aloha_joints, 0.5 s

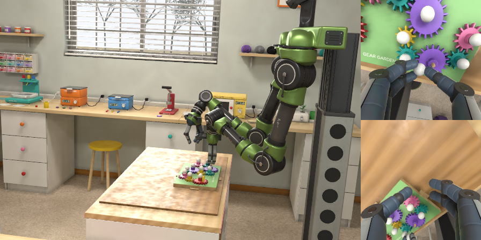R joints 16 10 115 36 -102 131, 520 -279 896, 0 0 -100, -67 -75 0, 28, tips 0 -23 145, 12 22 146, -12 22 147. L joints -39 7 112 25 -87 144, 404 -100 850, 0 1 -100, 16 -99 -1, 10, tips 0 14 144, 12 -13 146, -12 -13 146. Torso joints 573. Base. Camera 255 1837 1434, 16 -97 -20, -98 -17 4
[-0.681, 0.114, 1.949, 0.437, -1.513, 2.516, 0.08, 0.000, 0.014, 0.144, 0.012, -0.013, 0.146, -0.012, -0.013, 0.146, 0.274, 0.181, 2.009, 0.631, -1.783, 2.291, 0.22, 0.000, -0.023, 0.145, 0.012, 0.022, 0.146, -0.012, 0.022, 0.147, 0.573, 0.000, 0.000, 0.000]

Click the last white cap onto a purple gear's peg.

[-0.717, 0.164, 1.853, 0.468, -1.485, 2.455, 0.00, 0.000, 0.000, 0.139, 0.012, -0.002, 0.142, -0.012, 0.000, 0.141, 0.274, 0.180, 2.009, 0.631, -1.784, 2.292, 0.23, 0.000, -0.024, 0.145, 0.012, 0.022, 0.146, -0.012, 0.022, 0.147, 0.573, 0.000, 0.000, 0.000]
